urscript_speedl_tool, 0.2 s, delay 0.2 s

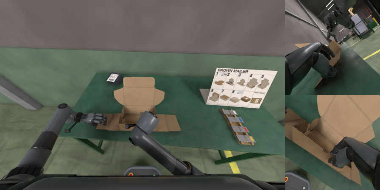R 6 566 245, 0 99 -15, 0 15 99, 0, tips 17 38 123, 24 51 124, 6 52 124, -13 51 121. L -282 631 283, 67 75 -1, -74 67 1, 45, tips 17 -16 124, 26 -77 125, 6 -78 125, -15 -78 121. Base. Head 0 49. Camera 667, 0 75 66, 100 0 0

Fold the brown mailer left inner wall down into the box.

speedl(in_tool([-0.005, -0.011, 0.039, -0.21, 0.00, 0.02]), a=5) # right
rq_move(255) # right
set_thumb([0.000, 0.000, 0.000]) # right
set_index([0.000, 0.000, 0.000]) # right
set_middle([0.000, 0.000, 0.000]) # right
set_ring([0.000, 0.000, 0.000]) # right
speedl(in_tool([0.000, 0.000, 0.000, 0.00, 0.00, 0.00]), a=5) # left
rq_move(135) # left
set_thumb([0.000, 0.000, 0.000]) # left
set_index([0.000, 0.000, 0.000]) # left
set_middle([0.000, 0.000, 0.000]) # left
set_ring([0.000, 0.000, 0.000]) # left
set_base([0.000, 0.000, 0.00])
set_head([0.00, 0.00])
